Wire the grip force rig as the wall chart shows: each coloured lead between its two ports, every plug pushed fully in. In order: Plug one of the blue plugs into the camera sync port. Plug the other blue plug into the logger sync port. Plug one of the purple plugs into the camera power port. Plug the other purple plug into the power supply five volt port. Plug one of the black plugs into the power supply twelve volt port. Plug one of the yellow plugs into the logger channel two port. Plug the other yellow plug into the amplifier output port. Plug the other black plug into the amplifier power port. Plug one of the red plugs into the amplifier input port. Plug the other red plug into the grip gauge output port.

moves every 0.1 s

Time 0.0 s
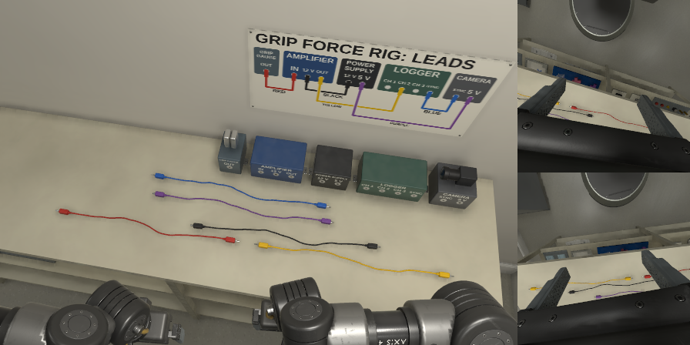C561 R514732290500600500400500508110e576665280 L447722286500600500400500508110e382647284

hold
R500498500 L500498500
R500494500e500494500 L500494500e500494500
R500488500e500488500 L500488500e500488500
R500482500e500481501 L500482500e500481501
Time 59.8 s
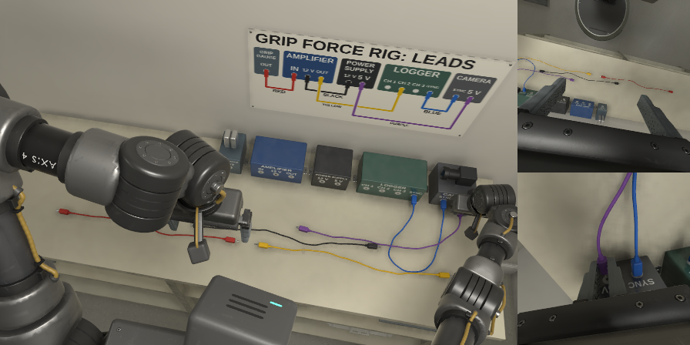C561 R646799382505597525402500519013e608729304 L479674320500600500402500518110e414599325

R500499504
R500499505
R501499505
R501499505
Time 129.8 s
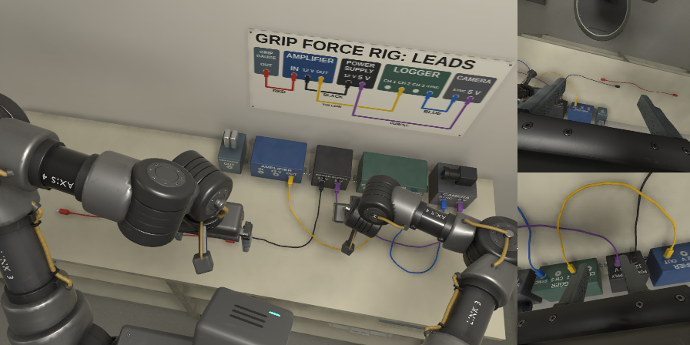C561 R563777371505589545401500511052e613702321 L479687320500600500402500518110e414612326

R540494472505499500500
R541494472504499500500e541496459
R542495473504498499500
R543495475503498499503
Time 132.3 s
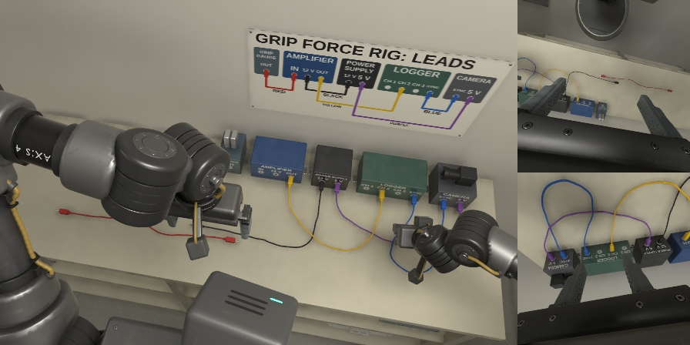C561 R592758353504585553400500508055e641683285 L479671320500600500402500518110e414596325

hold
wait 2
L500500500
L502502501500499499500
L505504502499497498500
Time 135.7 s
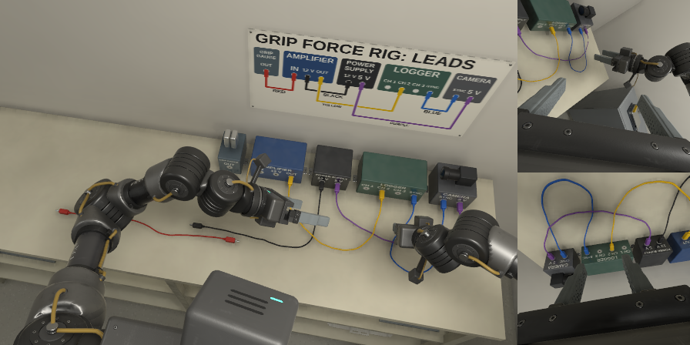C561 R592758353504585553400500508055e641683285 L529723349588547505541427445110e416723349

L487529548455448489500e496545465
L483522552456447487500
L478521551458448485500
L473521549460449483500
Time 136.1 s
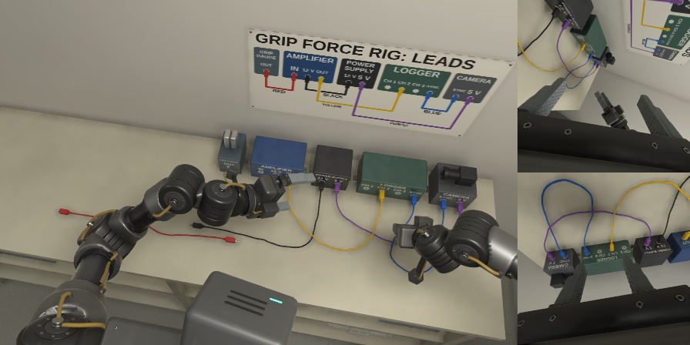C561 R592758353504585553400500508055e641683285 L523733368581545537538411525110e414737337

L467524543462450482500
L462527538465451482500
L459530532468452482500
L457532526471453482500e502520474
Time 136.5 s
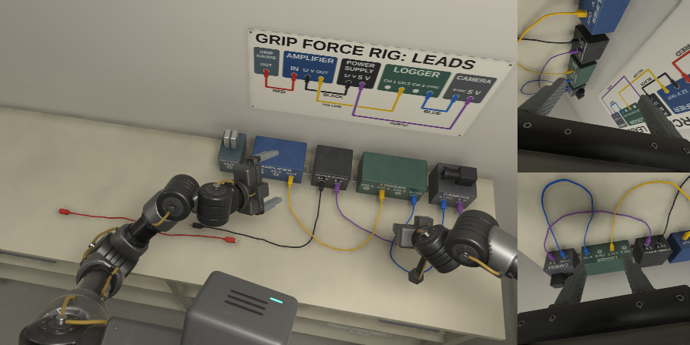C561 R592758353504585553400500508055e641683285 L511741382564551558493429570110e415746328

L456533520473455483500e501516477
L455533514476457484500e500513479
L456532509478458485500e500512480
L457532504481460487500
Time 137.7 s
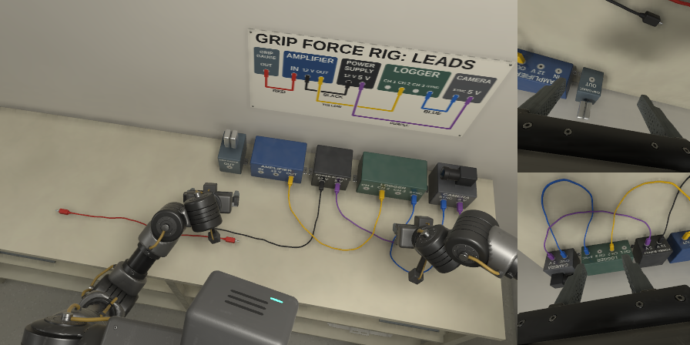C561 R592758353504585553400500508055e641683285 L468775386500580560400498503110e414757308

L489508495497490498500
L494504497498494499500
L498502499
hold
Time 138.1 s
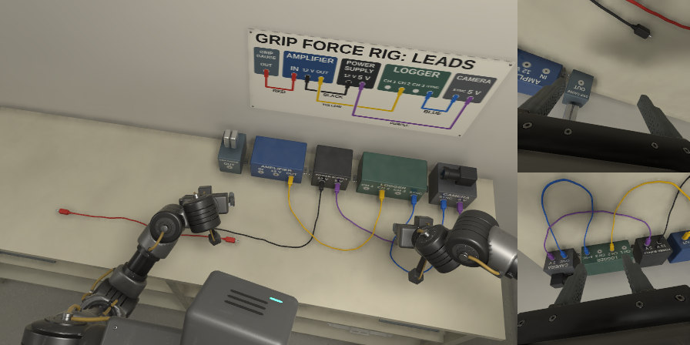C561 R592758353504585553400500508055e641683285 L465777384496582557400500494110e414758306

hold
hold
L499502499499496500493
L498505499498493500481
L498508498497489499500
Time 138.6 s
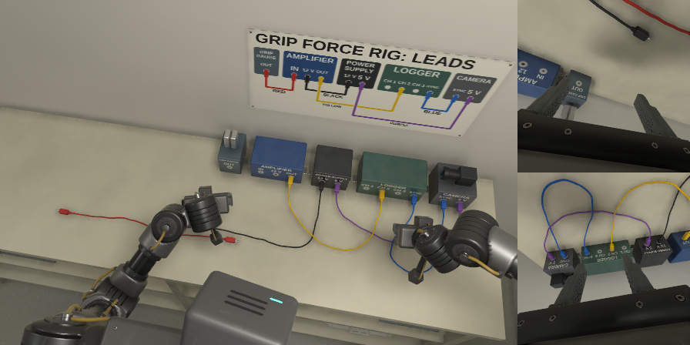C561 R592758353504585553400500508055e641683285 L464778384494583556401500489092e415758307

L498510498496487499488
L497511497496485499500
L497511496496485499490
L496511496496484499500
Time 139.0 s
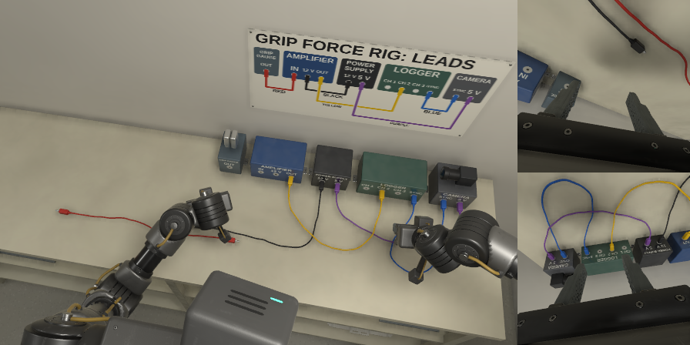C561 R592758353504585553400500508055e641683285 L463782383485585550404500471070e417757309

L497511496496484498491
L497511496496484498500
L496511496496485498492
L496510496496485498500
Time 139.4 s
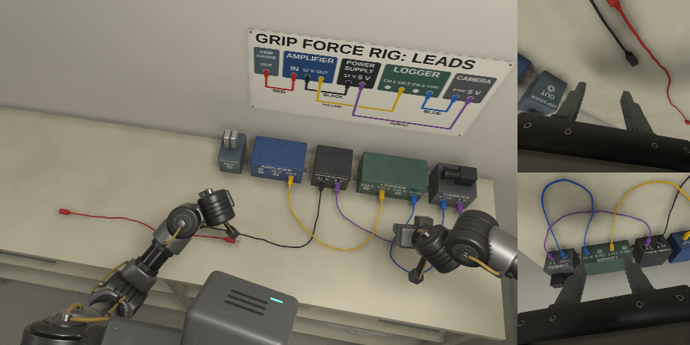C561 R592758353504585553400500508055e641683285 L462786381478588541412500452053e420757310

L496510496497485498494
L496510496497484498500
L495510496497484498495
L495509496497484498500
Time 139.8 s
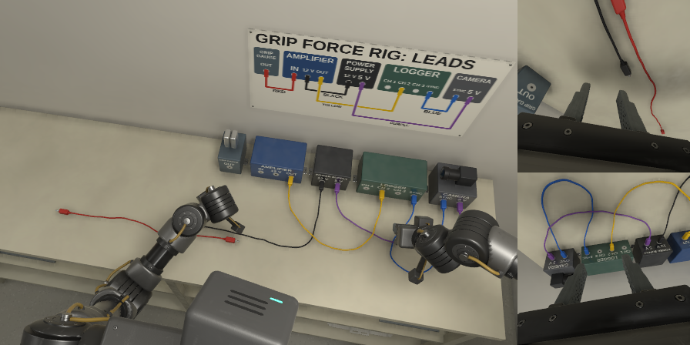C561 R592758353504585553400500508055e641683285 L460790380472591532424500435042e422757310

L496509496498485498496
L496509495498485498500
L495509495498485497496
L494509495498484497500
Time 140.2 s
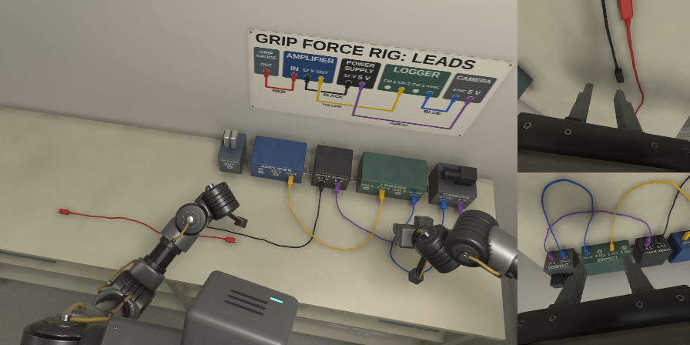C561 R592758353504585553400500508055e641683285 L459793378470592524439500421034e424757310

L494509495498484498497
L494509495499484498500
L494509495499484498497
L494509495499484497500
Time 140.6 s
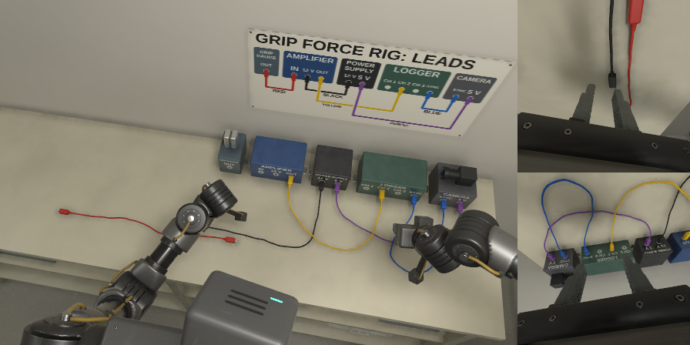C561 R592758353504585553400500508055e641683285 L456797376468594515457500410028e425757310

L494508495499485497500
L494507495499486498500
L495505496499488498500
L496504497500491499500
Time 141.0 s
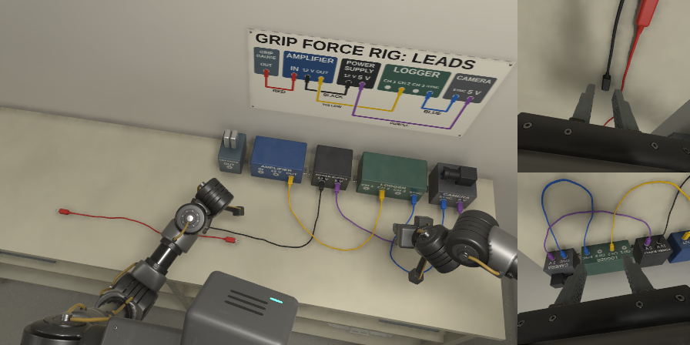C561 R592758353504585553400500508055e641683285 L454800374469595508475500403028e425758309

L498503498500494499500
hold
hold
L500500500
L499500500500500500500
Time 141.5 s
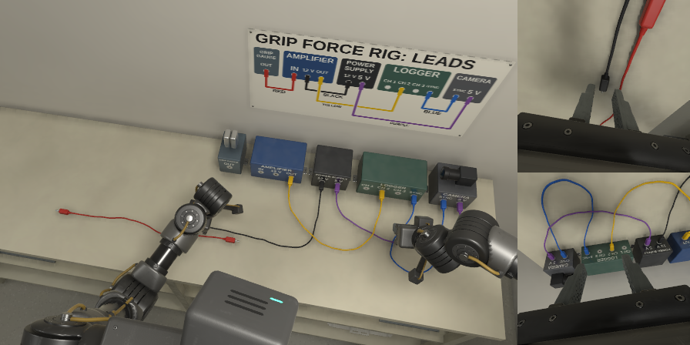C561 R592758353504585553400500508055e641683285 L454801374470595506480500402028e425758309

hold
L499501500500499500503
L500504500
L500508500500499500497
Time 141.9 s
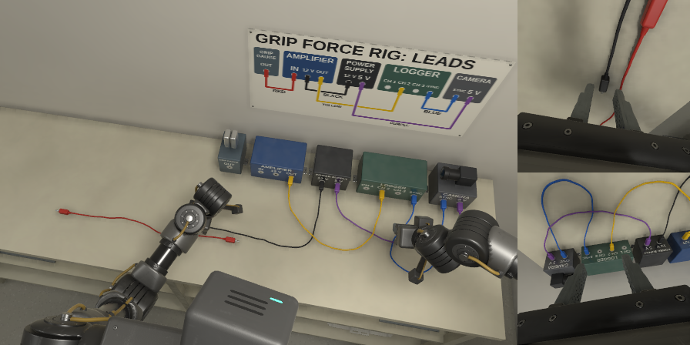C561 R592758353504585553400500508055e641683285 L453802374470595506481500402031e425758309

L499510500500499500500
L499511500500499500493
L499510500500499500500
L499508500
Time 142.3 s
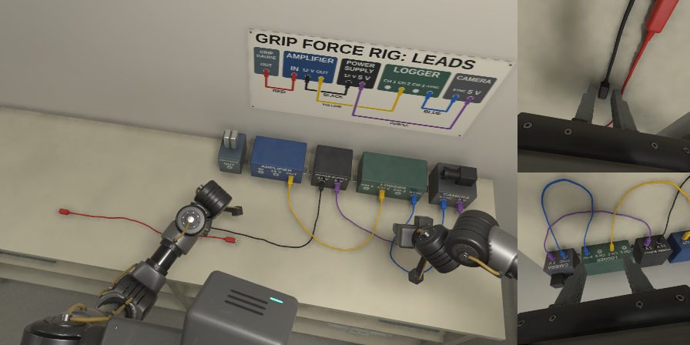C561 R592758353504585553400500508055e641683285 L453806374469595505482499402024e425758308

L499506500500499500500
L499504500
hold
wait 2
L500500500500500500493
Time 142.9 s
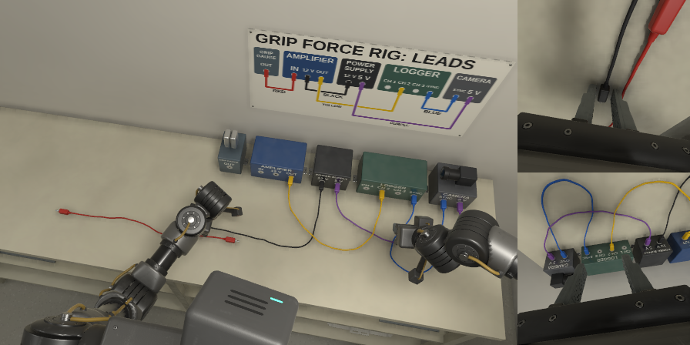C561 R592758353504585553400500508055e641683285 L453807374469595505483499402024e425758308

hold
hold
L500500500500500500494
hold
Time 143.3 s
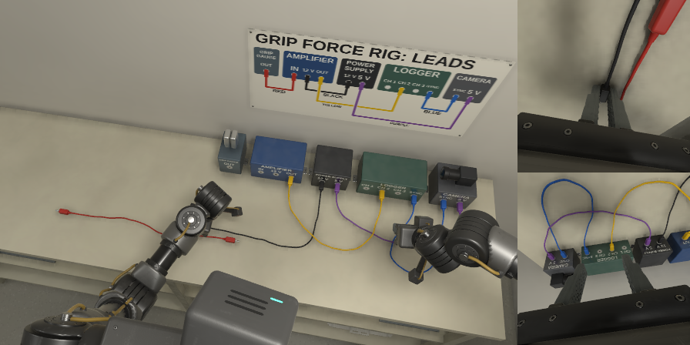C561 R592758353504585553400500508055e641683285 L453807374469595505483499402013e425758308

L500500499500500500495
hold
L500500500500500500495
L500500500500500500504
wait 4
L501492501500503500500
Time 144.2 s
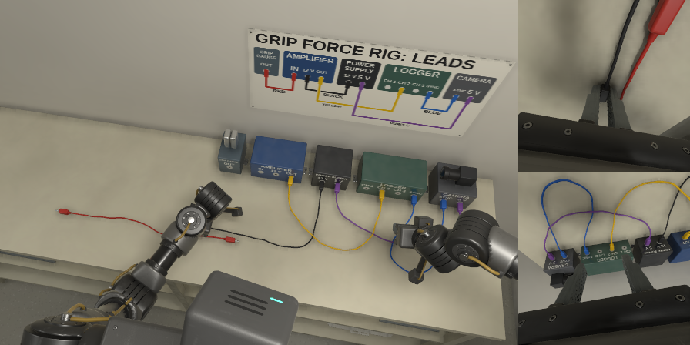C561 R592758353504585553400500508055e641683285 L453807374469595505483499402013e425758308

L503485502500508500500
L506480505500512500500
L509482506500515500500
L513485509500516500500
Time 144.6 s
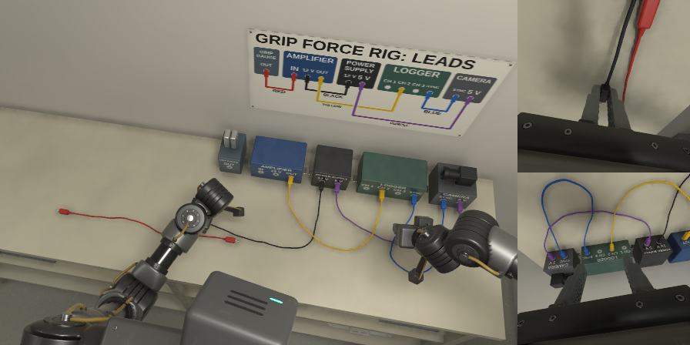C561 R592758353504585553400500508055e641683285 L455800376471595510467500406013e425758309

L516488510500517500500
L518490512500517500500
L519491513500516500500
L520492514500516499500
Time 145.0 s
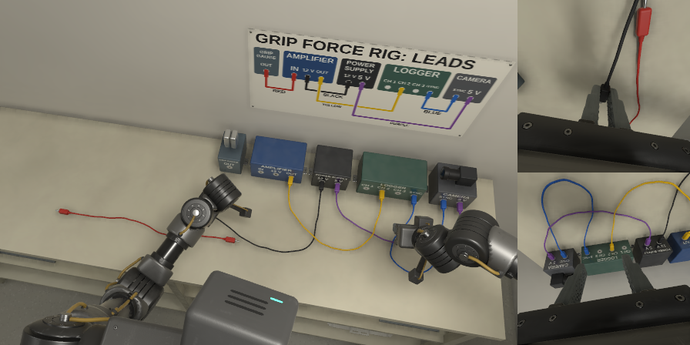C561 R592758353504585553400500508055e641683285 L462796381473595516447500415013e429756312

L521493515500516499500
L521495515500516500500
L522495515501517500500
L522498513500517500500
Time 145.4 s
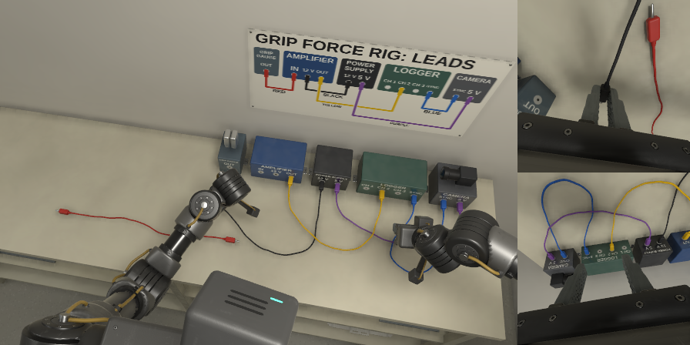C561 R592758353504585553400500508055e641683285 L471794386478595522430500429013e433754316

L522498512500517499500
L523500510500516500500
L524500510500516500500
L525500510500517500500
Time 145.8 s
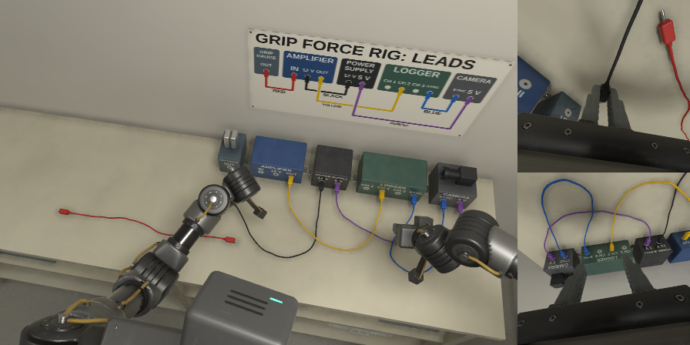C561 R592758353504585553400500508055e641683285 L479795390482595526416499445013e438752320

L524499510500517499500
L525499509500517499500
L525499508500516499500
L526499508500516500500
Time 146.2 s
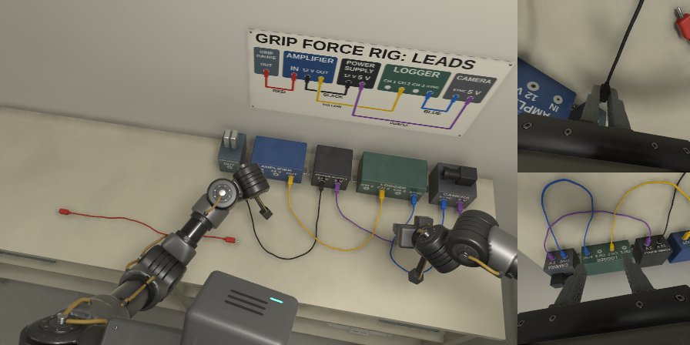C561 R592758353504585553400500508055e641683285 L489794394489595529406500465013e442749323

L525500508500516500500e512488513
L526500509500517500500
L524499509500517499500
L524499509500517499500
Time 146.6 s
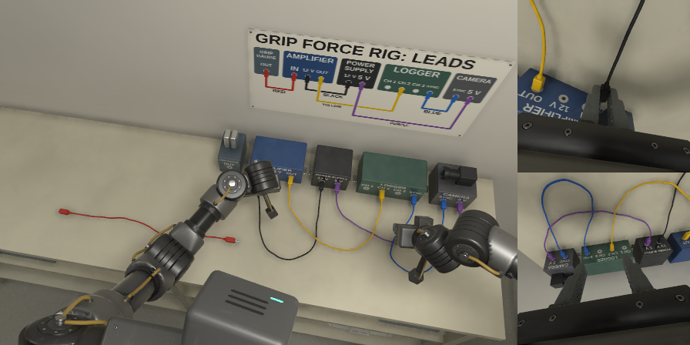C561 R592758353504585553400500508055e641683285 L499794398496595530401500487013e447744328

L524500509500517499500
L524502509500518500500
L522504509500518500500
L517506510500514500500
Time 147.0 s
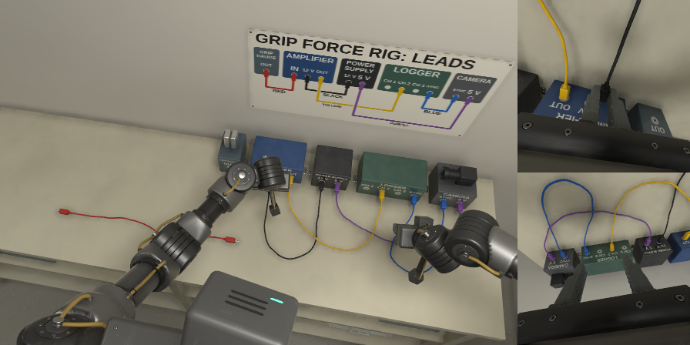C561 R592758353504585553400500508055e641683285 L507796401503595530400500510013e451738333

L513508510500510499500
L508507511500506499500
L505508510501504500500
hold
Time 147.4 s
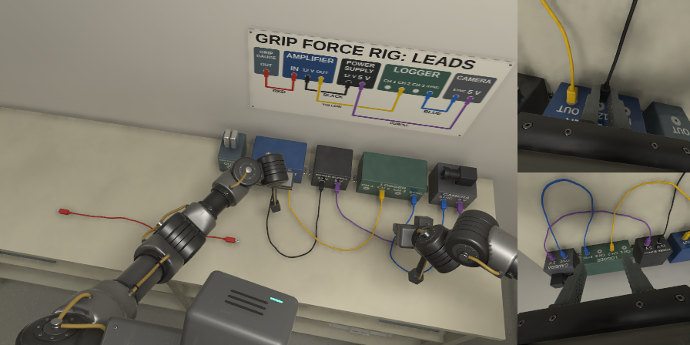C561 R592758353504585553400500508055e641683285 L511799405505595530402500518013e454733337

hold
hold
L499500500
hold
hold
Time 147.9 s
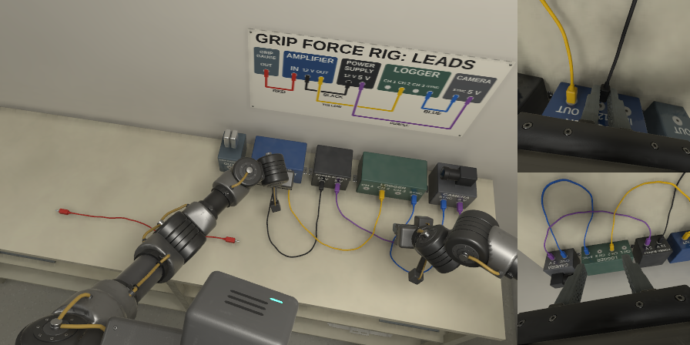C561 R592758353504585553400500508055e641683285 L511799406505595531402500518013e454733337

L500500501
L500500503
L500500504
L501500505
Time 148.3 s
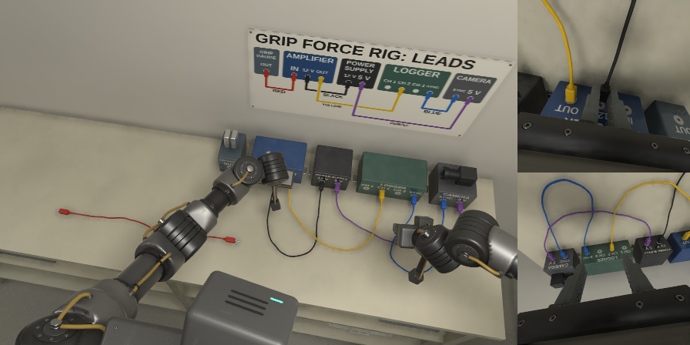C561 R592758353504585553400500508055e641683285 L511799407505595531402500518013e455732337

L501500505
L501499505
L501499504
L500500505
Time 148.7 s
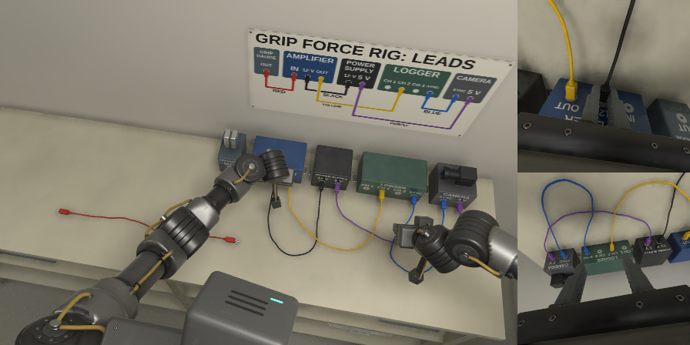C561 R592758353504585553400500508055e641683285 L511799408505595531402500518013e456730339

L500500505
L501500506
hold
hold
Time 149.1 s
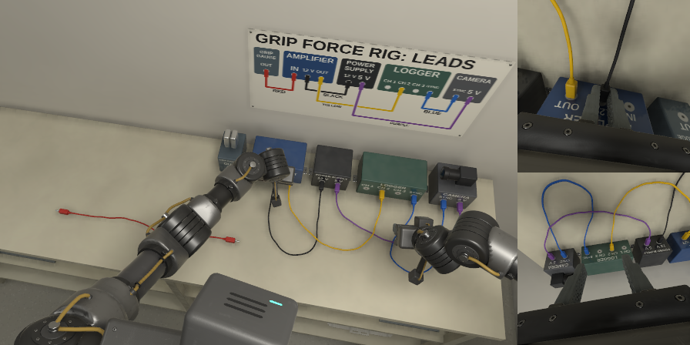C561 R592758353504585553400500508055e641683285 L511799409505595530402499518013e458728339

hold
L500500505
L501500507
L501500508
L501500510
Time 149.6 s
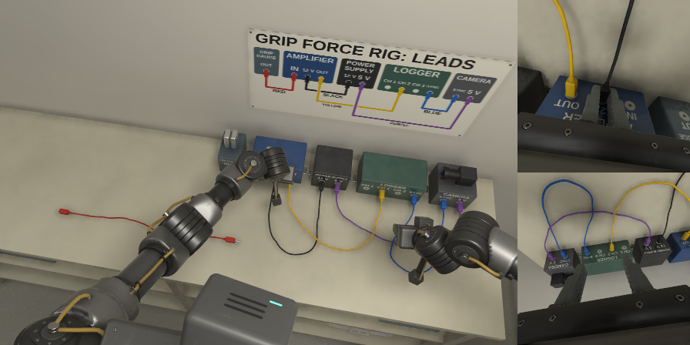C561 R592758353504585553400500508055e641683285 L511799410505595530402500518013e458727340

L501500509
L501500509
hold
L501500509501500499500
